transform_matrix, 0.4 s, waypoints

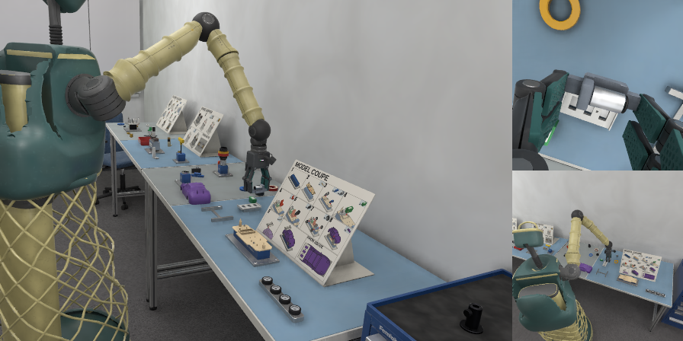R 496 -610 966, 1 0 -100, -91 41 -1, 68. Base. Camera -867 -1480 1472, 81 52 -26, 55 -83 6
matrix: -0.414 -0.910 0.011 0.496 -0.910 0.414 0.001 -0.610 -0.005 -0.010 -1.000 0.966; gripper: 0.068
base: 0.000 0.000 0.000

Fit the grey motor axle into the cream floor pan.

matrix: -0.508 -0.861 -0.001 0.344 -0.861 0.508 0.002 -0.648 -0.002 0.002 -1.000 0.973; gripper: 0.056
